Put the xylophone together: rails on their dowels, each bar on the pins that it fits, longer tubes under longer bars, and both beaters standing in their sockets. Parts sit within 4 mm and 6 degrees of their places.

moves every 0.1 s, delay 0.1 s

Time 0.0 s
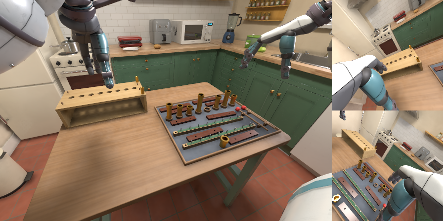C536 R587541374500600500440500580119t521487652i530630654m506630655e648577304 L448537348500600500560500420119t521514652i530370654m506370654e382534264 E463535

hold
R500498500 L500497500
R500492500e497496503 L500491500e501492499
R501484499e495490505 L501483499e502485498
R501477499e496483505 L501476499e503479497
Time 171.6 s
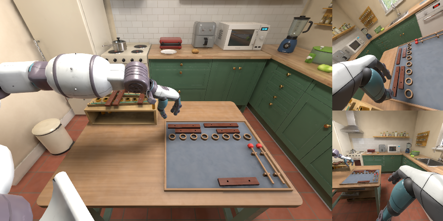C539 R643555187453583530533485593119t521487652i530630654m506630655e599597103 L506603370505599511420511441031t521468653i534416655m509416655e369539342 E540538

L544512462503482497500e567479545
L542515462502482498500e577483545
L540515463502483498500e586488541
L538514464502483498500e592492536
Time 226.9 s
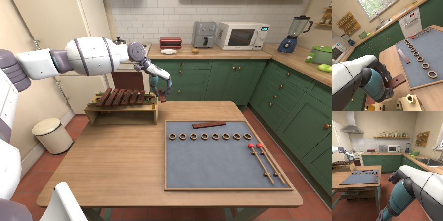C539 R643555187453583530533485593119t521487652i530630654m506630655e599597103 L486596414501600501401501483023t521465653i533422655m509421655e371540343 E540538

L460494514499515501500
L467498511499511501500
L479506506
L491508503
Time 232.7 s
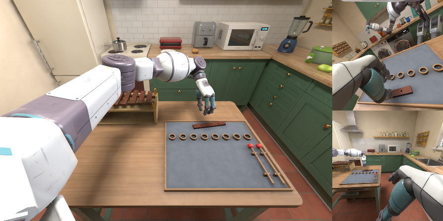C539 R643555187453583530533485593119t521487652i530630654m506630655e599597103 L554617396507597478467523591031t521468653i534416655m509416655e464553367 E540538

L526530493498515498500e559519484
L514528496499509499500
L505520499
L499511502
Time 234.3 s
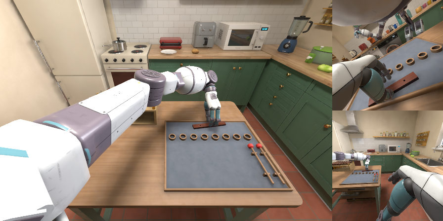C539 R643556187453583530533485593119t521487652i530630654m506630655e599597103 L561633393505597474484526595031t521468653i534416655m509416655e481562362 E540538

L502502495501500500500
L501502495505500501500
L500502497510500502500t501499500
L499503498513500502500e480483508
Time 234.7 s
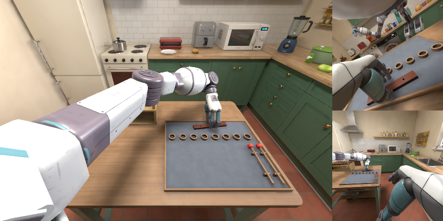C539 R643556187453583530533485593119t521487652i530630654m506630655e599597103 L562635392503598479484521596031t521468653i534416655m509416655e478562363 E540538

L500504498514500502500
L500505499512500502500
L501505499509500501500
L500503500505500500500
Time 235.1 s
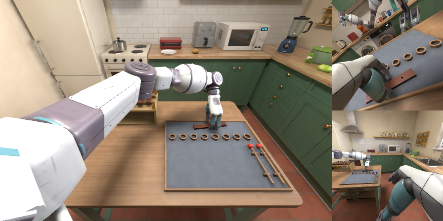C539 R643556187453583530533485593119t521487652i530630654m506630655e599598103 L562637392500600498483502599030t522467653i534416655m509416655e471555366 E540538

hold
Lt499501500
L500501500
Lt500499500i500502500m500502500
Lt500495500i500505500m500506500
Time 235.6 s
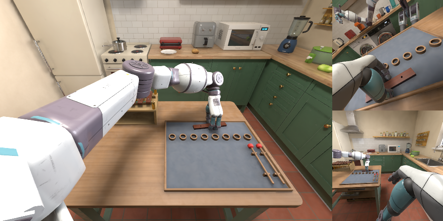C539 R643556187453583530533485593119t521487652i530630654m506630655e599598103 L561637392500600500484500599030t521467653i534416655m509416655e470555366 E540538

Lt500492500i500509500m500509500
Lt500495500i500505500m500506500
Lt500497499i500501499m500501499
Lt501492498i499502499m500503498
Lt501487496i499504498m499505497
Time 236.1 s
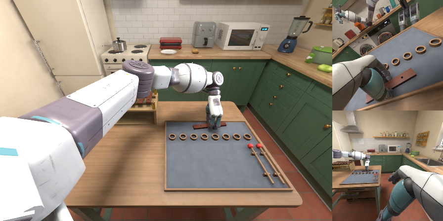C539 R643556187453583530533485593119t521487652i530630654m506630655e599598103 L561637392500600500483500599024t521466654i534421655m509420655e470555366 E540538

Lt501486496
Li499506499m499507498
Lt501487497
Li499507498
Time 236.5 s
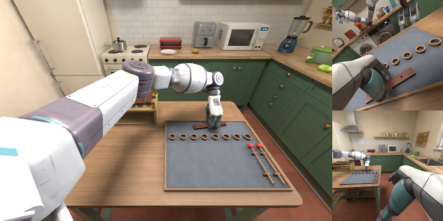C539 R643556187453583530533485593119t521487652i530630654m506630655e599598103 L561637392500600500484500599023t522464653i533421655m509421655e470555366 E540538

hold
hold
L500491500
L500479500t500488498i500505499m500505498
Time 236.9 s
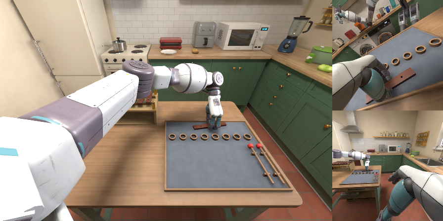C539 R643556187453583530533485593119t521487652i530630654m506630655e599597103 L561636392500600500484500599023t522465653i533421654m509421655e470554366 E540538

L497462501500497500500t500489498e488479504
L492452501500494500500e480473506
L486445502500490500500e468471506
L479447501500488500500e462474506
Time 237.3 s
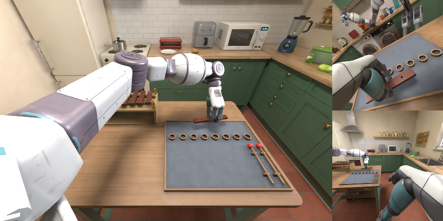C539 R643556187453583530533485593119t521487652i530630654m506630655e599597103 L559621392500600500478500598023t521465654i534421655m509421655e465547367 E540538

L470451505500487500500e453478504
L462458507499487500500e449482502
L453469509499487500500e443486499
L447476509499487500500e440488496
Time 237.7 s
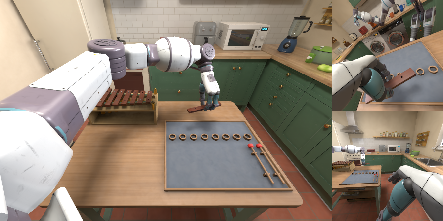C539 R643555187453583530533485593119t521487652i530630654m506630655e599597103 L544601394500600501458499591023t521465654i534421655m509421655e440536369 E540538

L443485509499487500500e438494493
L442492509499487500500e439499490
L442496510499487500500e441501487
L442496510499488500500e444503485
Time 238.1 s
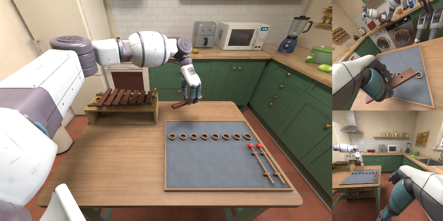C539 R643556187453583530533484593119t521487652i530630654m506630655e599598103 L520596398500600501442499582023t521465654i534421655m509421655e415535365 E540538

L442498511499488500500e446502482
L442499511499487500500
L443496511500487500500
L442500509500487501500
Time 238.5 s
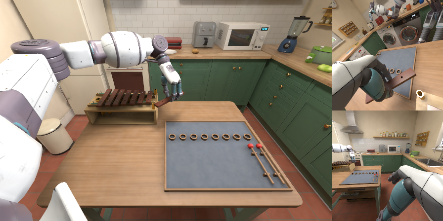C539 R643556187453583530533485593119t521487652i530630654m506630655e599598103 L496596403500600500428500570023t521465654i534421655m509421655e393537357 E540538

L443498510500487500500
L443496510500487500500
L443496510499488500500
L442496509499488501500
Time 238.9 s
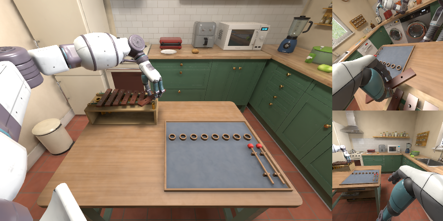C539 R643556187453583530533485593119t521487652i530630654m506630655e599598103 L476595406500600500418500557023t521465654i534421655m509421655e379539349 E540538

L442499508500487501500
L441500508500487501500
L442499509500487500500
L443498510500487500500
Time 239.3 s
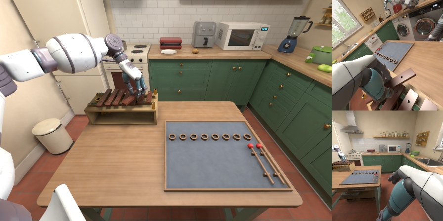C539 R643556187453583530533485593119t521487652i530630654m506630655e599598103 L452594410500600500409500541023t521465654i534421655m509421655e365541338 E540538

L444497510500487500500
Re500501500 L444497509500487501500e479508476
L443497509500487501500
L441497509500487501500
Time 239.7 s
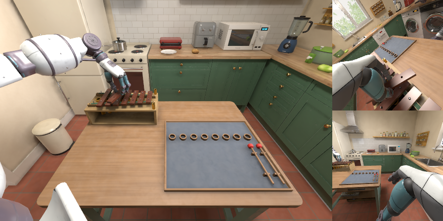C539 R643556187453583530533484593119t521487652i530630654m506630655e599598103 L429593413500600500403500524023t521465654i534421655m509421655e355543327 E540538

L439499509500487500500
L443502508500488500500
L447505508500489501500
L456508507500491501500e493504489
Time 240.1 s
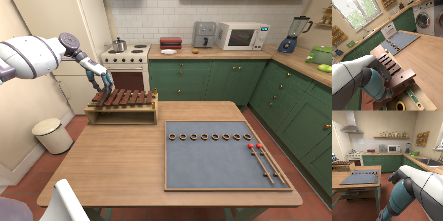C539 R643555187453583530533485593119t521487652i530630654m506630655e599598103 L405593417501600499400501506023t521465654i534421655m509421655e348545318 E540538

L473509505e496504493
L489510503e499503497
L498508501
L500504501
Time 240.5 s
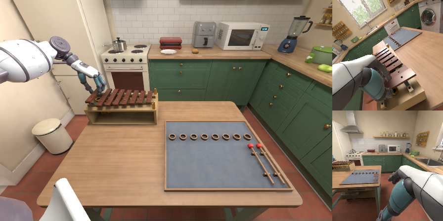C539 R643555187453583530533485593119t521487652i530630654m506630655e599598103 L395597419500600500400500500023t521465654i534421655m509421655e346547315 E540538

L501501500
L501500500
hold
L500500500
hold
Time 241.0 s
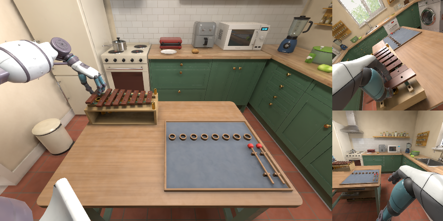C539 R643556187453583530533485593119t521487652i530630654m506630655e599598103 L395598419500600500400500500023t521465654i534421655m509421655e346547316 E540538

L500500500
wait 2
L501504500501499501500
L502507499502499502500
L501508498501499502500
L500507499
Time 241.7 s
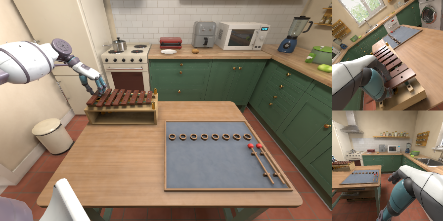C539 R643556187453583530533485593119t521487652i530630654m506630655e599598103 L395600419498600501400498499023t521465654i534421655m509421655e345547315 E540538

L500505500
L500502500
hold
hold
hold
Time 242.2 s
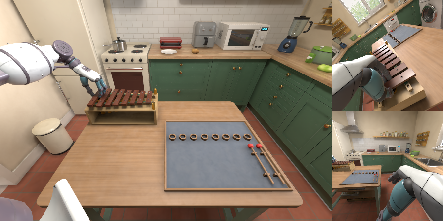C539 R643556187453583530533485593119t521487652i530630654m506630655e599598103 L395601418498600501400498499023t521465654i534421655m509421655e345547314 E540538

hold
Lt500495499i499502500m500503499
Lt501500500i500501500m500501500
Lt500501500i500499500m500499500
hold
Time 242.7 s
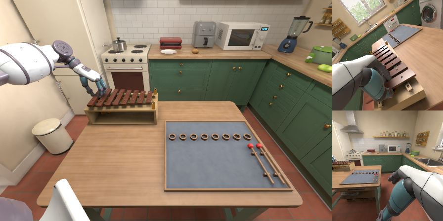C539 R643556187453583530533485593119t521487652i530630654m506630655e599598103 L395601418498600501400498499025t522466654i534421655m509421655e345547314 E540538

Lt500500499i500499500m500499500
Lt500502500i500496500m500496500
hold
Lt500502500
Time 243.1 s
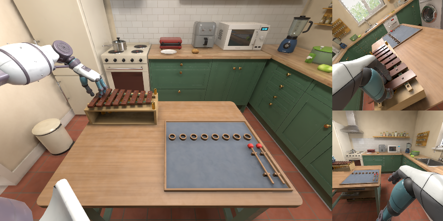C539 R643556187453583530533485593119t521487652i530630654m506630655e599598103 L395601418498600501400498499027t521467653i534419655m509419655e345547314 E540538

hold
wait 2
L500499500
L500494500
L501485499
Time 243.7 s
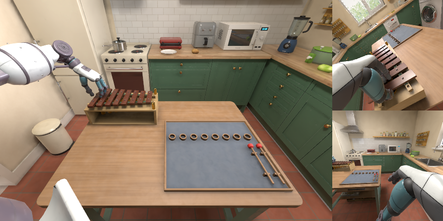C539 R643556187453583530533485593119t521487652i530630654m506630655e599598103 L395601418498600501400498499031t521469653i534417655m509416655e345547314 E540538

L509479496t500499500
L523478491
L538482485
L549490481500500499500e499503497
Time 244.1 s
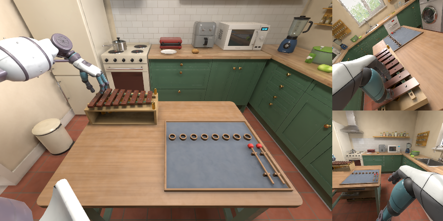C539 R643555187453583530533485593119t521487652i530630654m506630655e599598103 L401593416498600501400498499031t521468653i534416655m509416655e345546314 E540538

L554498478e499504498
L556504478500500498500e501502502
L556506478e502499503
L555506477499500498500e503499505
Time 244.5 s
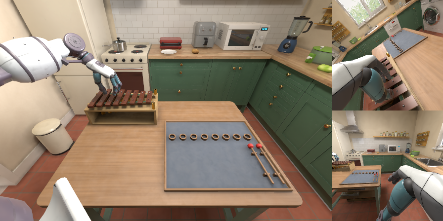C539 R643556187453583530533485593119t521487652i530630654m506630655e599597103 L423592407498600501400498499031t521468653i534416655m509416655e345547313 E540538

L554505477e504498506
L553508477500500497500e505498508
L554509479e507497510
L554512480e510497514
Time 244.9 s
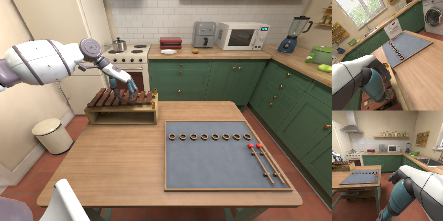C539 R643556187453583530533485593119t521487652i530630654m506630655e599597103 L445595398500600501400500498031t521468653i534416655m509416655e346546316 E540538

L554510480500501498500e512496517
L553510478e513496517
L553508477500500497500e514496518
L554508478e517496521
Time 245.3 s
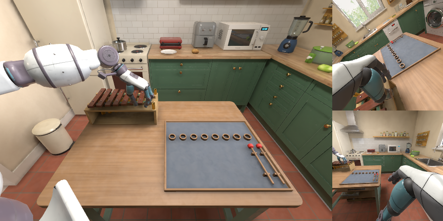C539 R643556187453583530533485593119t521487652i530630654m506630655e599598103 L470599388502600501400502499031t521468653i534416655m509416655e353544325 E540538

L554509478
L555509478500500498500
L556508478
L555508479500500498500
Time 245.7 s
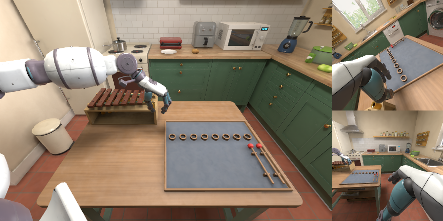C539 R643555187453583530533485593119t521487652i530630654m506630655e599597103 L489602380503600501400503499031t521468653i534416655m509416655e359543332 E540538

L554508479500501498500
L554508479500501498500e534494529
L555507479500500498500
L555506479500500498500
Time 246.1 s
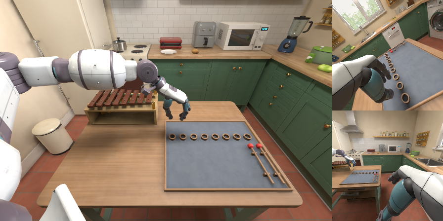C539 R643555187453583530533485593119t521487652i530630654m506630655e599597103 L515605371505600500400505499031t521468653i534416655m509416655e377540347 E540538

L555506477500500498500
L554506477500500498500e543496525
L554507477500500498500e547494524
L555507478501500498500
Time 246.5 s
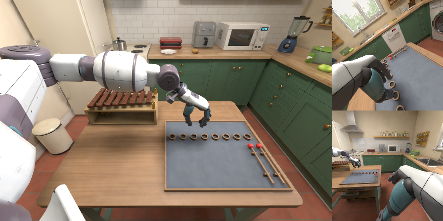C539 R643555187453583530533485593119t521487652i530630654m506630655e599597103 L537608361507600500400507499031t521468653i534416655m509416655e395538358 E540538

L555508479501500498500
L555509479500500498500
L554509479500500498500e554502515
L555509478e557501513
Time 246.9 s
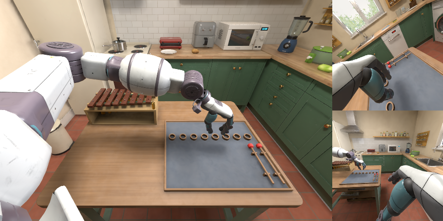C539 R643555187453583530533485593119t521487652i530630654m506630655e599597103 L556611353508600500400508499031t521468653i534416655m509416655e411539364 E540538

L555508478501500498500e555503511
L553512478500500498500e554508508
L553511480e553508505
L554512480501500498500e555509502
